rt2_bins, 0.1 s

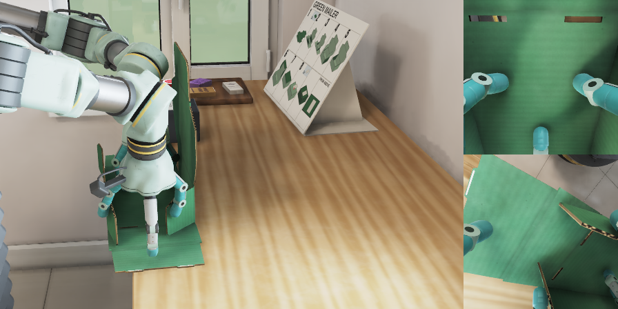R 501 -208 824, -1 28 -96, -6 96 28, 116, tips 0 -62 147, 72 41 146, -46 26 146. L 504 13 798, 0 -1 -100, 83 56 -1, 74, tips 0 45 146, 39 -22 146, -39 -22 147. Base. Camera 495 -1341 1355, 12 93 -34, 99 -13 0

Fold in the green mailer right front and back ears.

0 129 129 128 129 128 128 58 128 129 128 128 128 128 129 127 128 128 128 128 128 128 128 126 128 128 128 128 128 128 128 128 128 128 128 128
